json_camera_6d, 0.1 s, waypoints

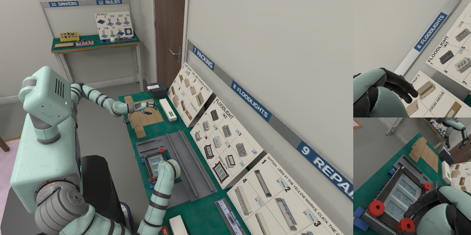R -68 277 936, -4 75 66, -20 -66 73, 18, tips 13 24 104, 18 54 105, 4 55 105. L -142 -40 1160, 68 31 66, -68 59 43, 36, tips 12 -15 104, 18 -63 105, 3 -64 105. Base. Camera 920, 4 -74 -67
{"right": {"position": [-0.068, 0.277, 0.936], "rotation": [-0.978, 0.106, -0.177, -0.203, -0.655, 0.728], "gripper": 0.018, "thumb": [0.013, 0.024, 0.104], "index": [0.018, 0.054, 0.105], "middle": [0.004, 0.055, 0.105]}, "left": {"position": [-0.142, -0.040, 1.160], "rotation": [0.260, 0.742, -0.619, -0.681, 0.595, 0.427], "gripper": 0.036, "thumb": [0.012, -0.015, 0.104], "index": [0.018, -0.063, 0.105], "middle": [0.003, -0.064, 0.105]}, "base": [0.000, 0.000, 0.000]}

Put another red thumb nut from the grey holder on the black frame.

{"right": {"position": [-0.153, 0.201, 1.010], "rotation": [-0.978, 0.113, -0.177, -0.207, -0.659, 0.724], "gripper": 0.003, "thumb": [0.014, 0.037, 0.100], "index": [0.018, 0.044, 0.102], "middle": [0.004, 0.050, 0.103]}, "left": {"position": [-0.142, -0.040, 1.160], "rotation": [0.256, 0.745, -0.616, -0.683, 0.590, 0.431], "gripper": 0.035, "thumb": [0.013, -0.016, 0.104], "index": [0.018, -0.063, 0.105], "middle": [0.003, -0.064, 0.105]}, "base": [0.001, -0.001, 0.000]}
